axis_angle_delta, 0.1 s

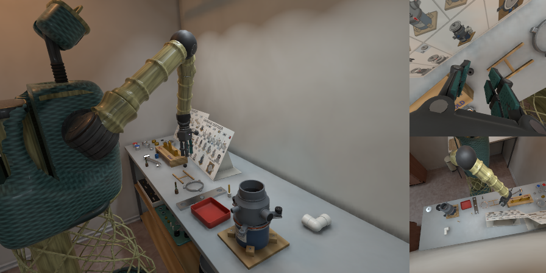R 640 121 116, -1 -1 -100, -90 -43 1, 42. Base. Camera -88 -1032 667, 57 75 -32, 78 -62 -7

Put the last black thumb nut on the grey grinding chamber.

position: 0.6 2.2 -3.1; rotation: 0.12 -0.12 -0.99 1.8
base: 0.0 0.0 0.0
